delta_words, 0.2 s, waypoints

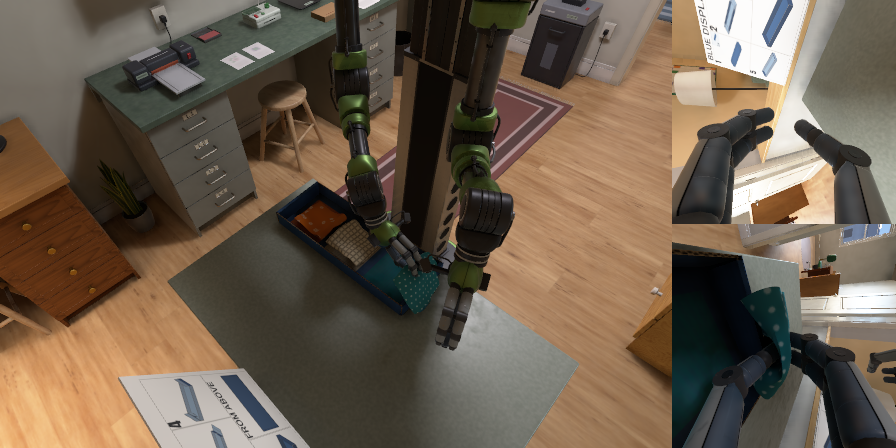R 139 854 557, 59 40 -70, 26 -92 -31, 1, tips 0 -9 147, 12 9 148, -12 9 148. L 152 691 303, -37 42 -83, 17 91 38, 22, tips 0 20 146, 12 -19 147, -12 -19 147. Base. Camera 950, -5 77 64, 100 7 0

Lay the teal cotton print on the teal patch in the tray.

R left 9 down 9 away 9 tipaway 1 close 1t500512494i500490496m500490496 L right 0 open 1t500501500i500499500m500500500 B500500500
